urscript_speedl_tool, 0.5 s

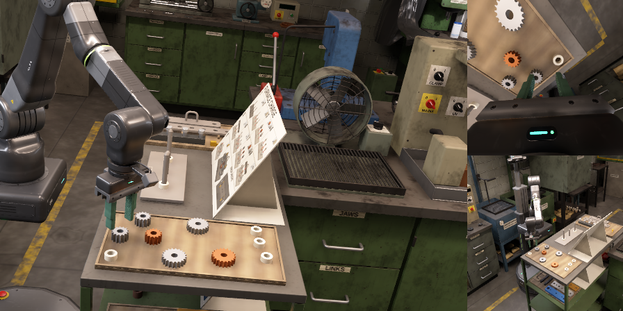R -169 647 1028, -3 100 4, -61 2 -79, 44. Base. Camera 737, 5 41 91, 99 -13 0

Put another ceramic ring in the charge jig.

speedl(in_tool([0.026, 0.062, 0.056, -0.03, 0.07, -0.15]), a=5)
rq_move(147)
set_base([0.000, 0.000, 0.000])
